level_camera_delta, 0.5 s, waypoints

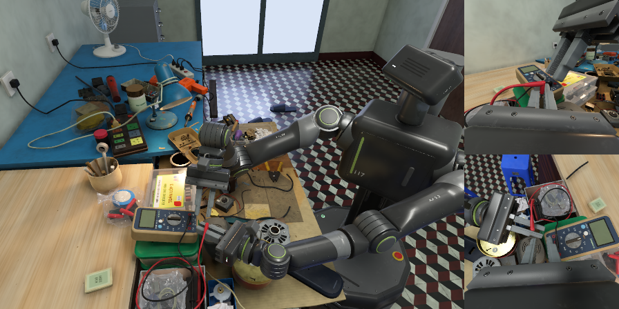R -72 629 522, -14 85 -51, -99 -10 12, 20. L -74 661 489, -88 3 47, 47 15 87, 7. Camera 1496, 1 64 77, 100 -1 0

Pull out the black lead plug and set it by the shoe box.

R479507512506501506497 L494506506496498493493
